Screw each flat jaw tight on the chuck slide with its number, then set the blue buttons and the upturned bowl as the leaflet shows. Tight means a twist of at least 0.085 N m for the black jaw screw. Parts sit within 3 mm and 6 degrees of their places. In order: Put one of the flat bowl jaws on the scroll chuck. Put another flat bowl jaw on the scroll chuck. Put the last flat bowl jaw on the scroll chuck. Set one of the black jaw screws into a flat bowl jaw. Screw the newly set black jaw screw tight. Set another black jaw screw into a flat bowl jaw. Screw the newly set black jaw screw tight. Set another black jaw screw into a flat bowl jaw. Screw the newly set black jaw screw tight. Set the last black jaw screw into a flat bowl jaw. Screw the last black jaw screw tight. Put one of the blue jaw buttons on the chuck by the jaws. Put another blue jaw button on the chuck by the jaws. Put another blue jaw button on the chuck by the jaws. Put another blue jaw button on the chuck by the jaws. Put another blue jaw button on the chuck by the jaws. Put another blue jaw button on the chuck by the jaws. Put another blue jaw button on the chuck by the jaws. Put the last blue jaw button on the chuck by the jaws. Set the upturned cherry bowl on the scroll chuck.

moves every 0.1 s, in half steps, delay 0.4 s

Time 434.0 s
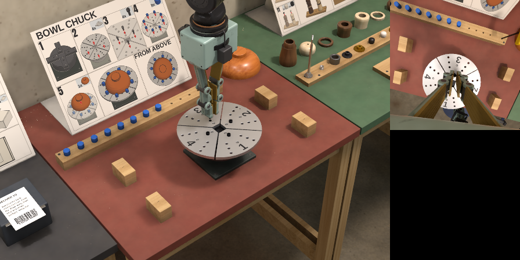C541 R505759577499600500570500572009e563579542

hold
hold
hold
hold
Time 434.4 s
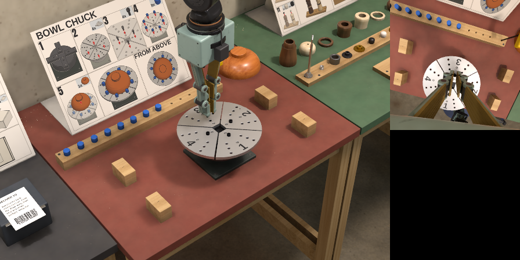C541 R504760578499600500570501572009e563580543

R502500500
R505500495
R507502493
R507502493
R505504495
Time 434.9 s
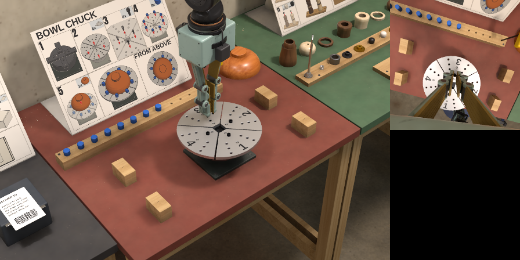C541 R504760577499600500570501572009e563579543

R502504498
R500506500
R500508500
R500510498
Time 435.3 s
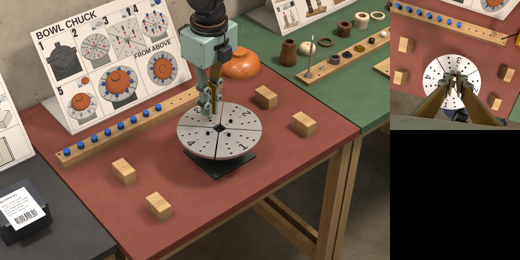C541 R506760576499600500570501572009e564579542

R500510498
R500510500
R502508500
R500508500
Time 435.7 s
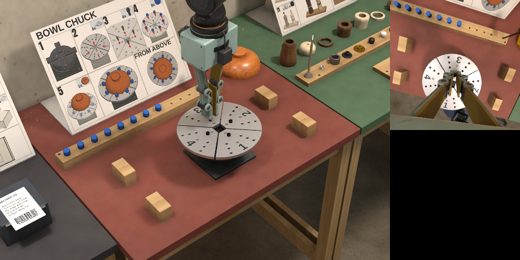C541 R506762576499600500570501572009e562580543

R500506500
R500506500
R500506500
hold
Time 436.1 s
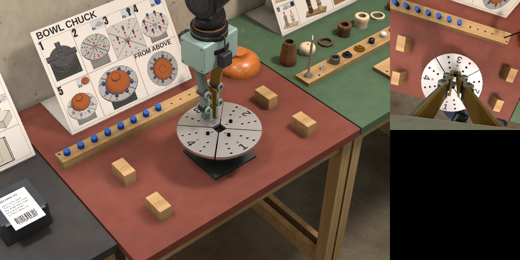C541 R506764576499600500570501572009e561581543

hold
hold
hold
hold
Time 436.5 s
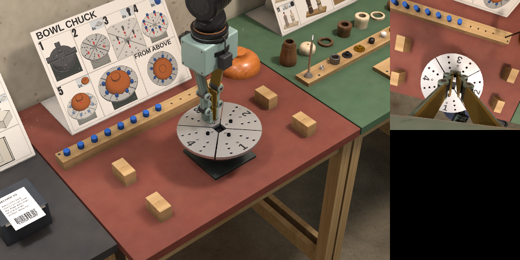C541 R506765576499600500570501572009e561581543

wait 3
R500502502500502500507
R500502502500508500500
R500502502500536500500
R500504502500566500500
R500504502500582500500
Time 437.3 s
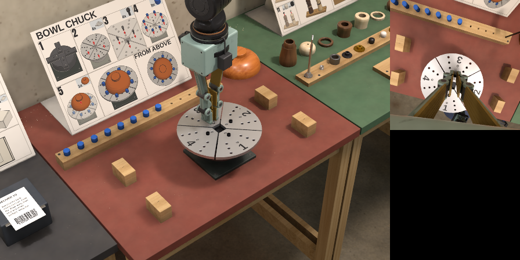C541 R506765576499600500570501572008e561581544

R500504502500584500500
R500504502500584500500
R500504502500584498500
R500504502500584498500
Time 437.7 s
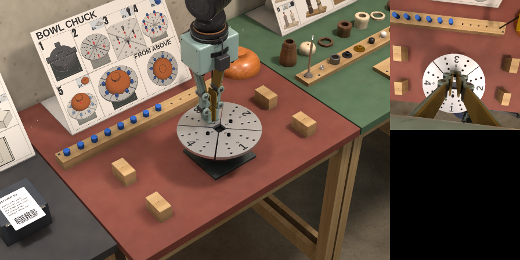C541 R506765576499600500589501546009e561581544

R498504502500584500500
R498504502502586500500
R498504502500586500500
R498504502500584500500
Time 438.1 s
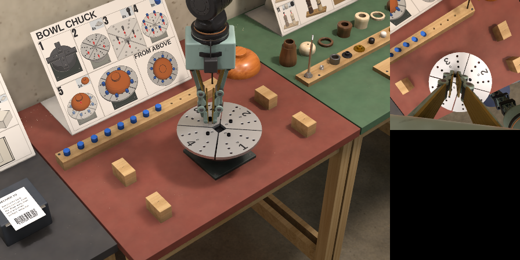C541 R505765576500600500599500486009e561582544

R498504502500584502500
R496504503502584500500
R496504503500584498500
R496504503500584500500
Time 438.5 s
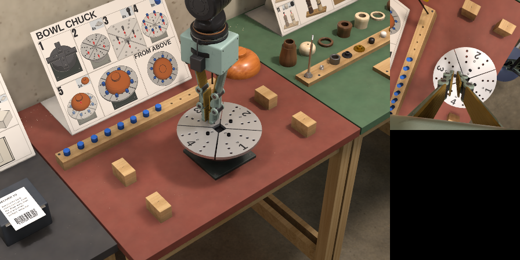C541 R505765576500600500573500431009e561582544

R496502503500584502500
R498502502502584502500
R499502504500584500500
R499502504500586500500
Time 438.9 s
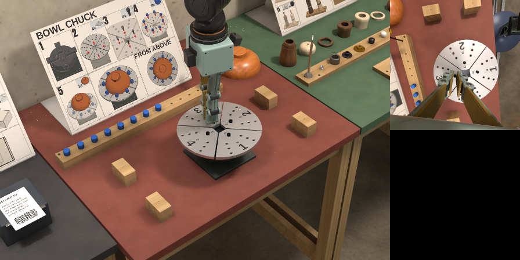C541 R505765576501600500520499402009e560582544

R499502504500586500500
R498502502502584500500
R498502502502584500500
R498502502500584500500
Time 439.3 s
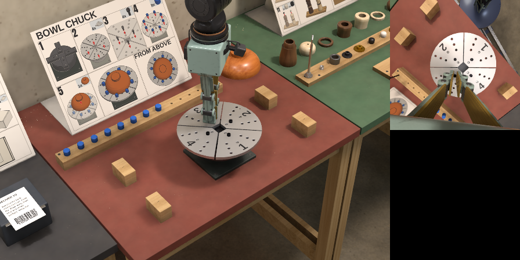C541 R505765576500600499460500408009e561582544

R498500502500584500500
R499500504500584500500
R499500504500584500500
R499500504500584502500
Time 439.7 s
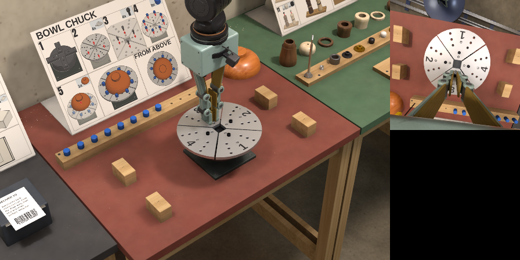C541 R505765576500600500414500448009e560582544

R498500502502586502500
R498500502502586500500
R498500502500584498500
R498500502498584500500
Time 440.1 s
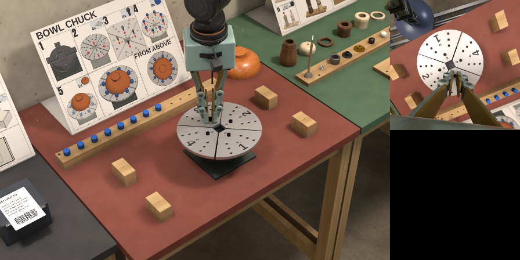C541 R506765577500600498400500507009e561582544

R498500502500584502500
R498500502502584502500
R498500502502584500500
R498500502500584500500
